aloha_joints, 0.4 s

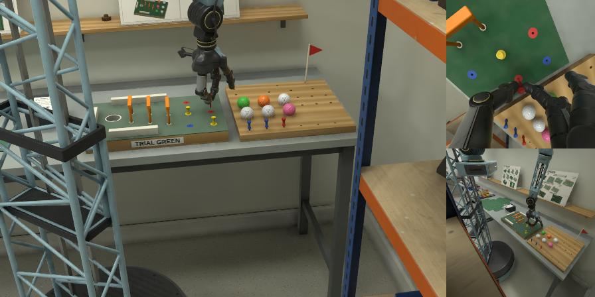R joints 21 74 7 118 6 -17 -29, 517 -85 75, 11 6 -99, 99 6 11, 2, tips 0 -14 176, 30 95 176, 0 12 178, -30 95 176. Torso joints 893. Base. Camera -860 -1033 832, 73 48 -50, 53 -85 -3
[0.372, 1.290, 0.129, 2.064, 0.104, -0.291, -0.506, 0.02, 0.000, -0.014, 0.176, 0.030, 0.095, 0.176, 0.000, 0.012, 0.178, -0.030, 0.095, 0.176, 0.893, 0.000, 0.000, 0.000]

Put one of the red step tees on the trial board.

[0.372, 1.312, 0.128, 2.047, 0.100, -0.296, -0.506, 0.00, 0.000, -0.006, 0.172, 0.030, 0.095, 0.176, 0.000, -0.002, 0.172, -0.030, 0.095, 0.176, 0.893, 0.000, 0.000, 0.000]
